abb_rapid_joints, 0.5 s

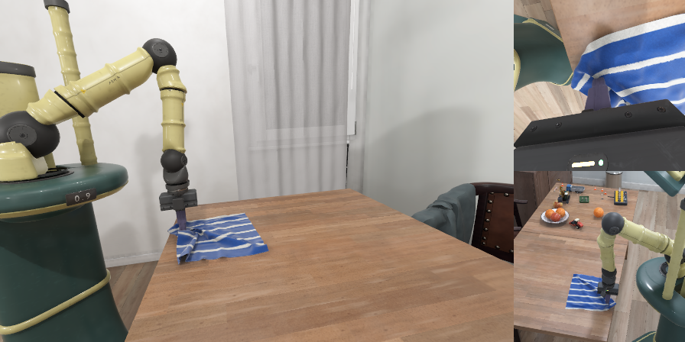R joints -68 52 -11 135 -49 -11 -29, 229 280 15, 0 0 -100, 65 76 0, 0. Torso joints 680. Camera 847 -145 339, -57 80 -21, 82 57 -5
MoveAbsJ [-68.5,52.3,-10.9,135.4,-49.3,-11.1,-29.2], vmax, fine, tool0;
g_MoveTo 0.0;
Set_torso [679.6];

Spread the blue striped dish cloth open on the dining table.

MoveAbsJ [-75.2,53.3,-15.2,138.4,-50.2,-16.0,-36.0], vmax, fine, tool0;
